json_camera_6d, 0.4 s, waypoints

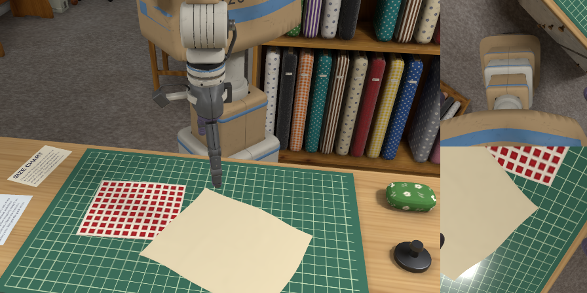R -20 10 749, 1 79 61, -20 -60 78, 126, tips 0 -74 146, 0 73 147. L 152 -343 833, 1 79 61, -81 37 -45, 126, tips 0 75 146, 0 -74 147. Camera 598, -1 -79 -61
{"right": {"position": [-0.020, 0.010, 0.749], "rotation": [-0.980, 0.129, -0.151, -0.198, -0.599, 0.776], "gripper": 0.126, "thumb": [0.000, -0.074, 0.146], "index": [0.000, 0.073, 0.147]}, "left": {"position": [0.152, -0.343, 0.833], "rotation": [0.583, 0.493, -0.646, -0.812, 0.365, -0.455], "gripper": 0.126, "thumb": [0.000, 0.075, 0.146], "index": [0.000, -0.074, 0.147]}}

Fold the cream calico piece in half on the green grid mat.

{"right": {"position": [-0.021, 0.031, 0.770], "rotation": [-0.980, 0.129, -0.151, -0.198, -0.600, 0.775], "gripper": 0.098, "thumb": [0.000, -0.058, 0.145], "index": [0.000, 0.054, 0.146]}, "left": {"position": [0.152, -0.343, 0.833], "rotation": [0.582, 0.492, -0.647, -0.813, 0.364, -0.455], "gripper": 0.126, "thumb": [0.000, 0.075, 0.146], "index": [0.000, -0.074, 0.147]}}
